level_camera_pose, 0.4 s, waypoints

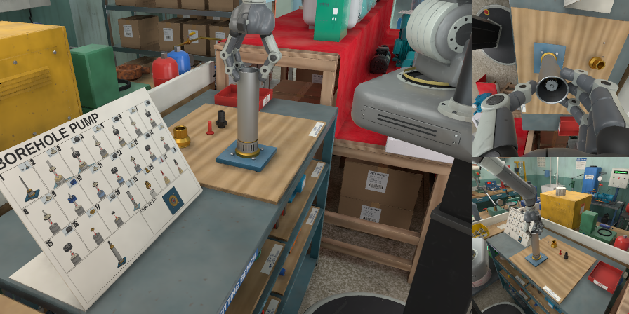R 37 273 1009, -4 100 3, -93 -4 37, 54, tips 0 -36 175, 30 26 177, 0 41 178, -30 27 177. Base. Camera 546, 0 47 88, 100 0 0
R509568502496600503407496537054t500500500i500500500m500500500r500500500 B500500500

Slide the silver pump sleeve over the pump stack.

R509569501499600504459496591038t500512498i500497499m500484497r500497499
